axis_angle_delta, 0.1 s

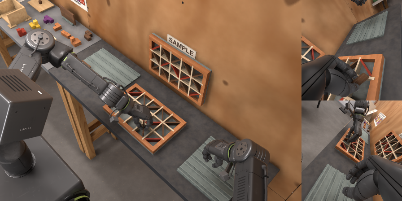R 500 -253 130, 0 0 -100, 17 99 0, 14, tips 13 26 104, 20 53 105, 5 53 105, -9 33 55, -17 33 50. L 473 36 48, -1 -10 -100, -74 67 -6, 1, tips 12 -33 105, 21 -46 105, 6 -47 105, -8 -35 47, -18 -35 43. Base. Camera 41 -435 995, 45 45 -78, 71 -70 0

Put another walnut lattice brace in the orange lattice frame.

right position: 0.0 0.0 0.0; gripper: 1.4; thumb: 0.0 0.0 0.0; index: 0.0 0.0 0.0; middle: 0.0 0.0 0.0; ring: 0.0 0.0 0.0; little: 0.0 0.0 0.0
left position: -0.2 0.0 -0.8; rotation: -0.62 -0.71 0.35 1.4; gripper: 0.0; thumb: 0.1 -1.4 -0.5; index: -0.2 0.6 -0.2; middle: 0.0 0.6 -0.3; ring: 0.0 0.1 0.1; little: 0.0 0.0 0.0
base: 0.0 0.0 0.0
